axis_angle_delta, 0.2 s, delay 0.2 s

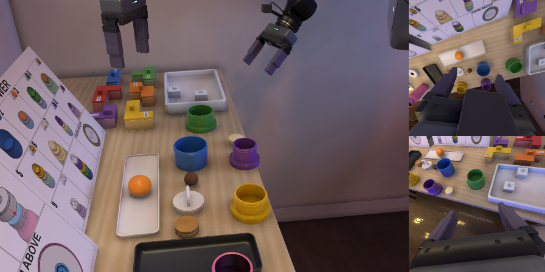R 405 -142 147, 44 55 -71, 78 -63 0, 94. L 592 248 289, 0 0 -100, -4 -100 0, 89. Base. Camera 156 955 557, 31 -81 -50, -94 -35 -3

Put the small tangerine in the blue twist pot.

right position: 0.0 0.0 0.0
left position: -2.2 5.1 -7.1; rotation: 0.01 0.01 -1.00 2.8; gripper: 8.4
base: 0.0 0.0 0.0
